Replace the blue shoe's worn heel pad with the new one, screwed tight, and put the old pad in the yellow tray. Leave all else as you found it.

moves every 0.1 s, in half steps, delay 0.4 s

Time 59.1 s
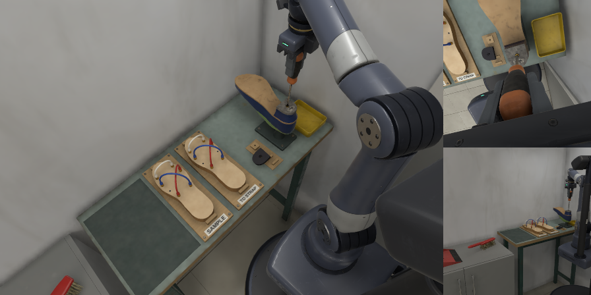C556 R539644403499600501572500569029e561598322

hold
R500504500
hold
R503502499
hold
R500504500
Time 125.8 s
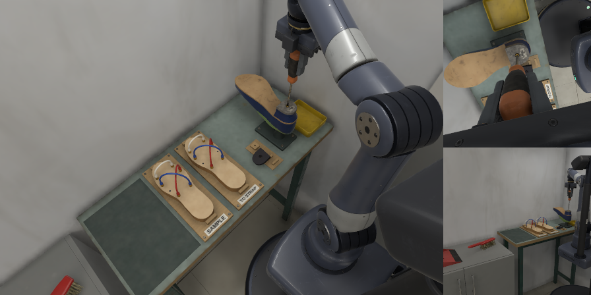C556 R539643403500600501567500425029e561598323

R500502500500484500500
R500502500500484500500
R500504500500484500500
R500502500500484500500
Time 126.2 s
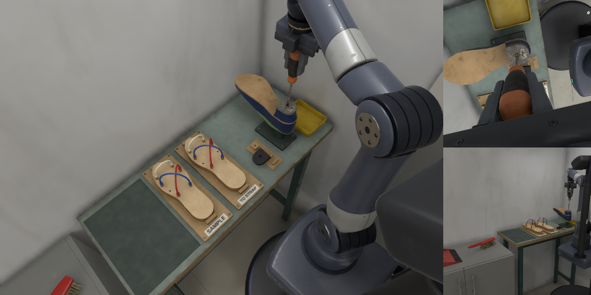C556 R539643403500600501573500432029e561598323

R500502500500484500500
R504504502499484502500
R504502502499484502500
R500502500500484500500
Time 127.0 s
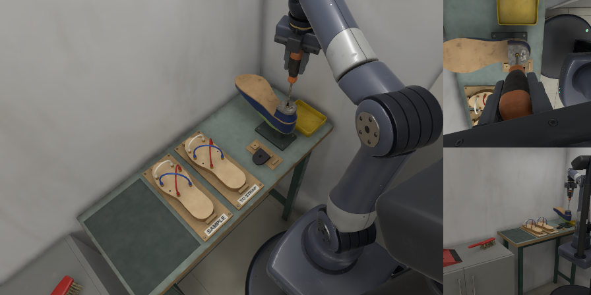C556 R539643403500600501587500452029e561598323

R500502500500484500500
R500504500500484500500
R500504500500484500500
R500502500500484500500
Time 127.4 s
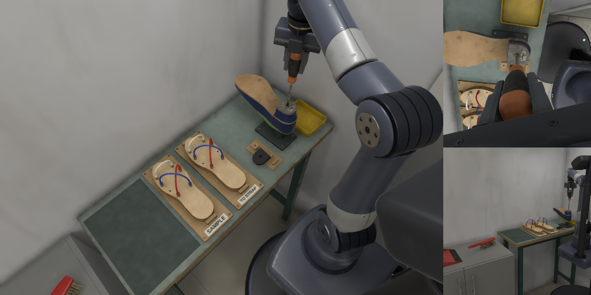C556 R539643403500600501593500463029e561598322

R500502500500482500500
R500502500500482500500
R500504500500484500500
R504502502499484502500
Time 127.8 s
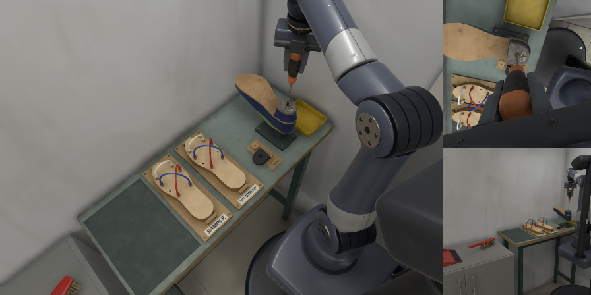C556 R539643403500600501597500474029e561598322

R504502502499484502500
R500504500500484500500
R498502499501484498500
R502502501500484500500
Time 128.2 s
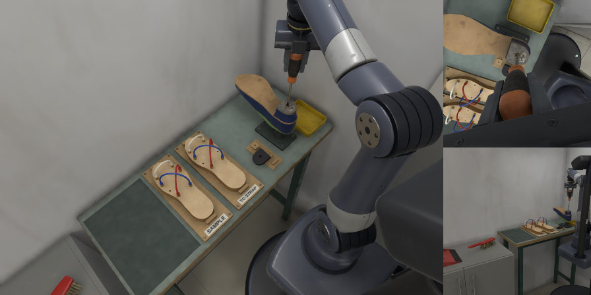C556 R539643403500600501599500487029e561598323

R500502500500484500500
R500504500500484500500
R500502500500484500500
R500502500500484500500
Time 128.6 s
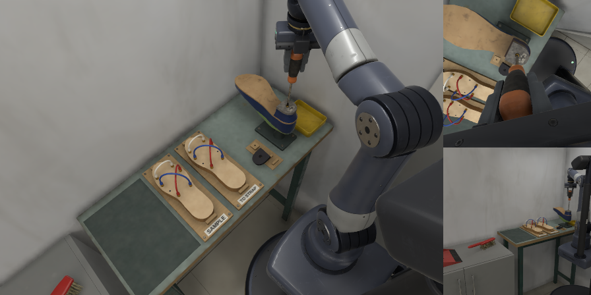C556 R539643403500600501600500497029e561598323

R500502500500482500500
R501504498502482501500
R501502498502484501500
R500502500500484500500
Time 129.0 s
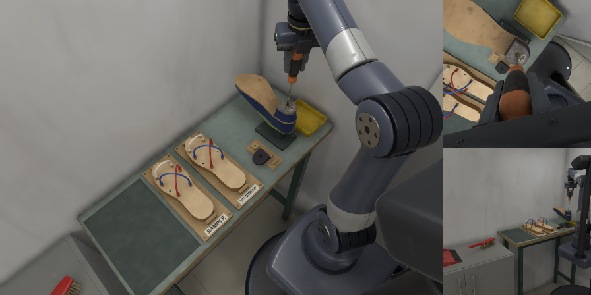C556 R539643403500600501600500509029e561598323

R499504502498484499500
R500504500500484500500
R500502500500484500500
R500502500500484500500
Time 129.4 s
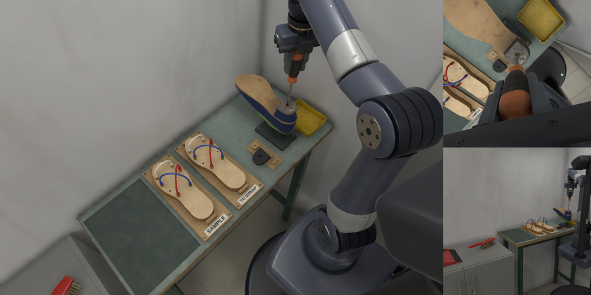C556 R539643403499600502597500523029e561598322

R500502500500484500500
R500504500500484500500
R504502502499484502500
R504502502499484502500
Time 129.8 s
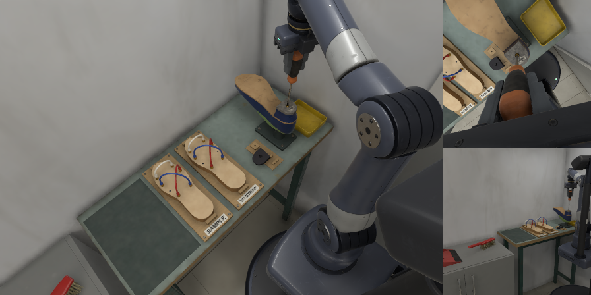C556 R539643403500600501594500535029e561598322

R502504501500484500500
R498502499501484498500
R498502499501484498500
R502502501500484500500
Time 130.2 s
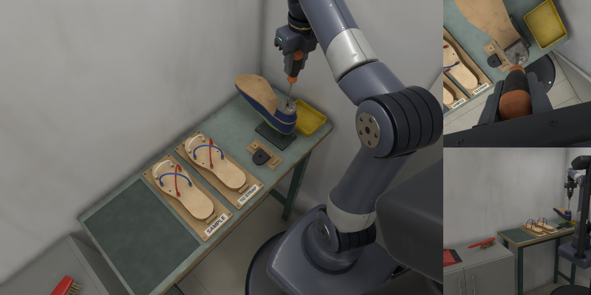C556 R539643403499600501589501546029e561598322

R500502500500484500500
R500504500500484500500
R503502499502484501500
R500502500500484500500
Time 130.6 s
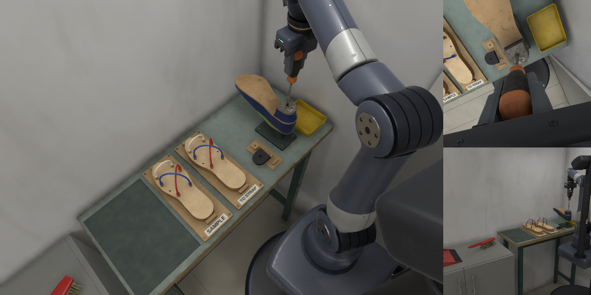C556 R539643403499600501584500555029e561598322

R502502501500484500500
R502504501500484500500
R500502500500484500500
R502502501500484500500
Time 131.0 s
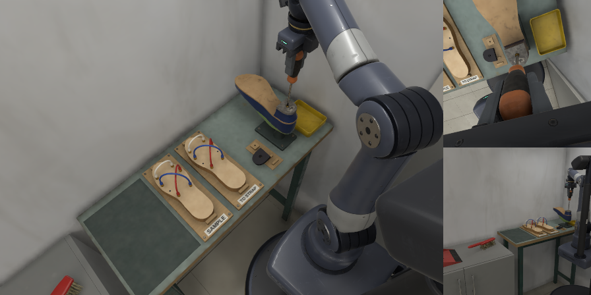C556 R539643403499600501575500566029e561598322

R502502501500484500500
R502504501500484500500
R502502501500484500500
R502502501500484500500
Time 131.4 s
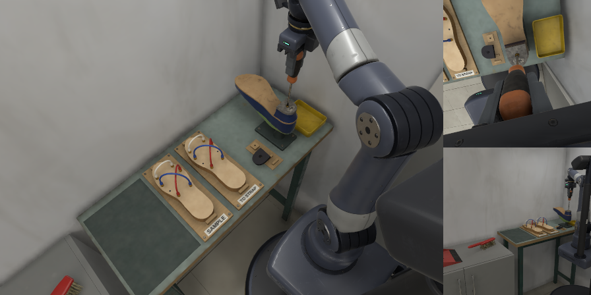C556 R539643403499600501567500575029e561598322

R498502499501484498500
R498502499501484498500
R503502499502484501500
R501502498502484501500
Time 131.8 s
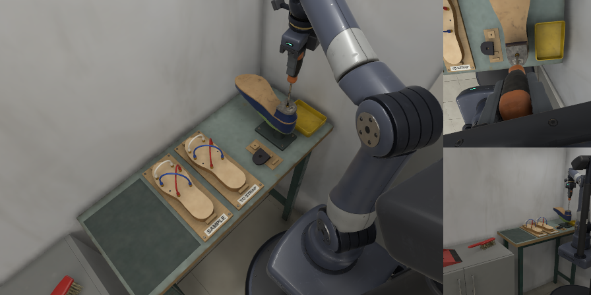C556 R539643403498600501557501582029e561598323

R502502501500484500500
R502504501500484500500
R502504501500484500500
R502502501500484500500
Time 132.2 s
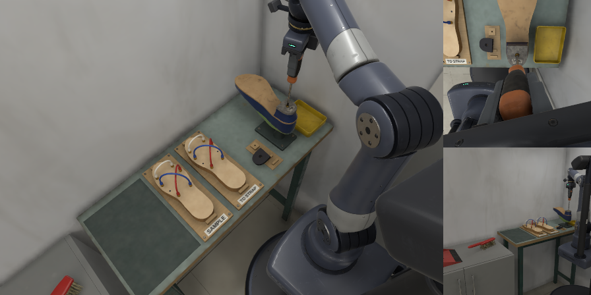C556 R539643403498600501547499588029e561598322

R502502501500484500500
R502502501500484500500
R498502499501484498500
R498502499501484498500
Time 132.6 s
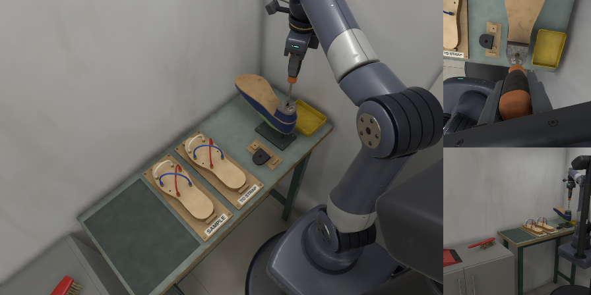C556 R539643403498600501537500593029e561598322

R502502501500484500500
R504504502499484502500
R500502500500484500500
R498502499501484498500
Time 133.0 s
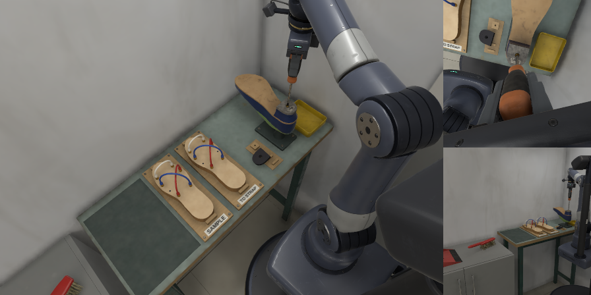C556 R539643403499600501524499597029e561598322

R502502501500484500500
R500502500500484500500
R500502500500484500500
R500504500500484500500
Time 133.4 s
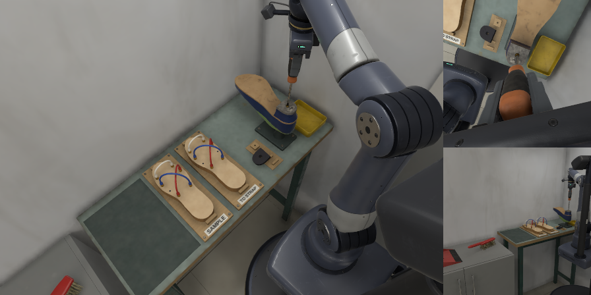C556 R539643403499600501512499599029e561598322

R500502500500484500500
R500502500500484500500
R500502500500484500500
R500502500500484500500
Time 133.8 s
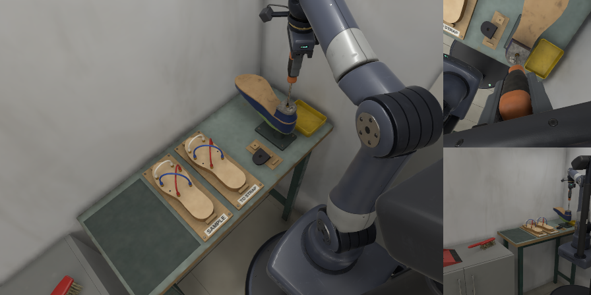C556 R539643403498600501500499600029e561598322

R500502500500484500500
R503502504499484502500
R503502504499484502500
R503502499502484501500
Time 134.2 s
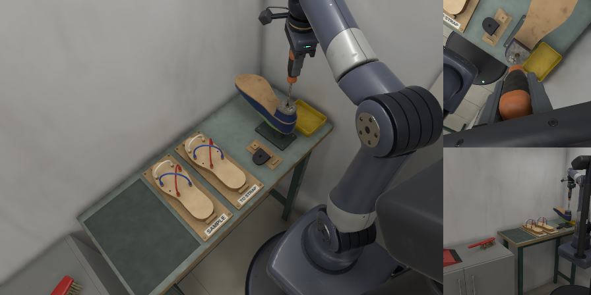C556 R539643403499600500489499599029e561598323

R499502497503484499500
R497502501501484498500
R502502501500484500500
R504502500501484503500
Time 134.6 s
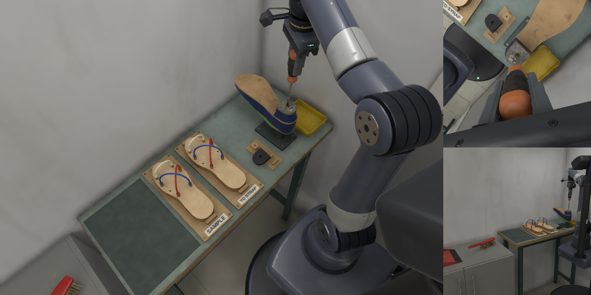C556 R539643403498600500476500597029e561598323

R501502498502484501500
R498502499501484498500
R502502501500482500500
R500502500500484500500
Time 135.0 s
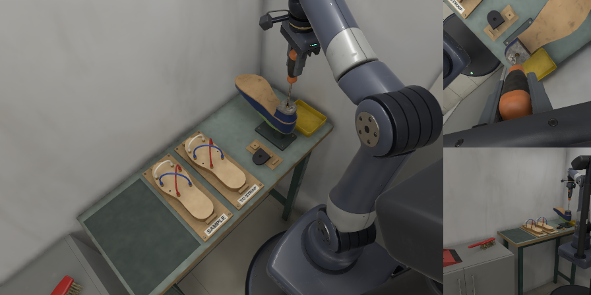C556 R539643403497600500464499593029e561598322

R500502500500484500500
R502502501500484500500
R500502500500484500500
R500502500500484500500
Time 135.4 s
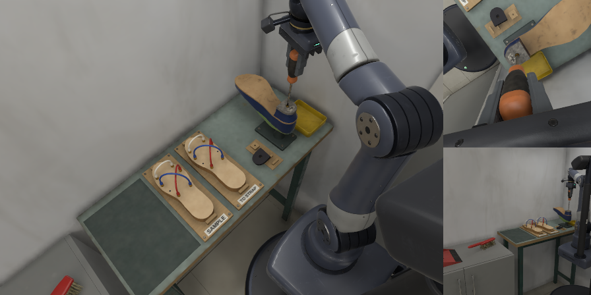C556 R539643403498600500453499588029e561598322

R500502500500484500500
R500502500500484500500
R500502500500484500500
R500502500500484500500
